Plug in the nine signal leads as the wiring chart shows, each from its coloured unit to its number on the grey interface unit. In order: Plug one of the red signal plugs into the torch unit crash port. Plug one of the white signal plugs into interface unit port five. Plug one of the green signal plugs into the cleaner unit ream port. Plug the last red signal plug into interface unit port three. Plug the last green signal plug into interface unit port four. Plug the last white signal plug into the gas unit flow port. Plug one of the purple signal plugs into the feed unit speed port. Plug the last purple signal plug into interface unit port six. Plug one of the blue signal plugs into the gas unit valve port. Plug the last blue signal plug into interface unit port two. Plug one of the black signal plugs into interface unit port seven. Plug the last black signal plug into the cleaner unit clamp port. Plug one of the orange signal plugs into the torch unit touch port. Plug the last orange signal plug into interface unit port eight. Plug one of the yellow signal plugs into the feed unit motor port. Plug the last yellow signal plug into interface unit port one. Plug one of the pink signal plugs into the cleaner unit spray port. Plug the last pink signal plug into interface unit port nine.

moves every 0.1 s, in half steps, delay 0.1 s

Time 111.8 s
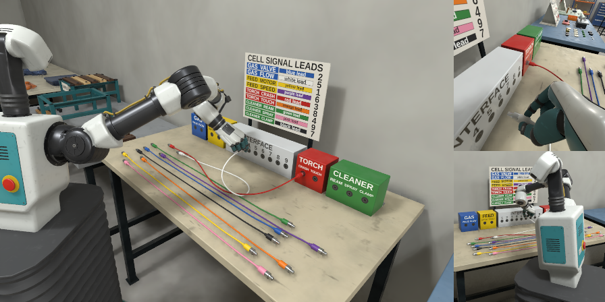C524 R514624527537586534568500427003t517534624i516558626m506545563r490543556l478542551e468544464

R520532520t500512496i501488496
R513512511t501515495i502486495
Rt501513496i502487495
Rt501510497i502489496
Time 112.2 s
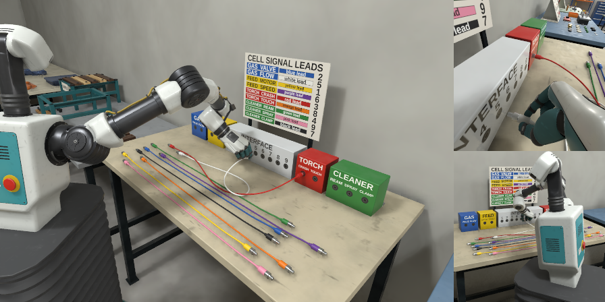C524 R518631531537586534568500427003t517534624i516559626m506545563r490543556l478542551e467546469

hold
hold
Rt500511497
R499496504500498500500
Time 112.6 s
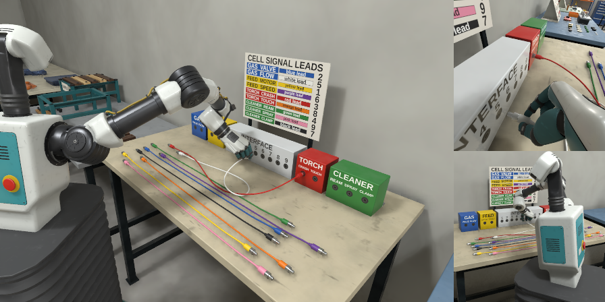C524 R518631531537586534568500427004t517534625i516559626m506545563r490543556l478542551e467546469

R502496511500496500500
R505498515500496500500
R505498510
R504496506
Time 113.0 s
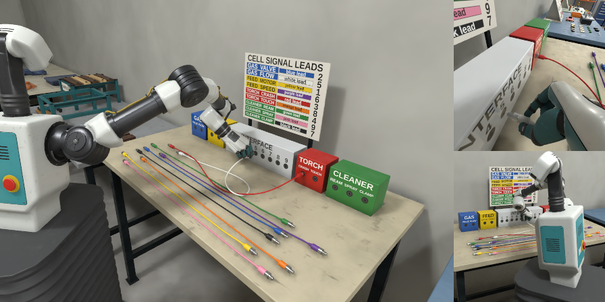C524 R519631533536587535569500428004t516534625i516559625m506545563r490543556l478542551e466546472

R503494503
R501496503
R499496502
R499496502
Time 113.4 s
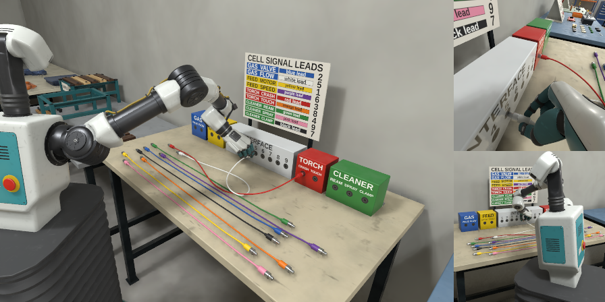C524 R520631534536587535570500428004t516534625i516559625m506545563r490543556l478542551e466546473

R501496503
Rt502512496i502489496
Rt502514495i502486495
Rt503516495i503484495
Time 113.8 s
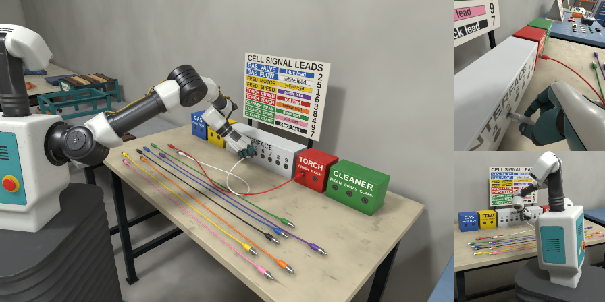C524 R520631534536587535569500428003t515534625i516559625m506545563r490543556l478542551e465546474

Rt503518494i503482493
Rt503520493i503480492
Rt504522492i504478491
hold
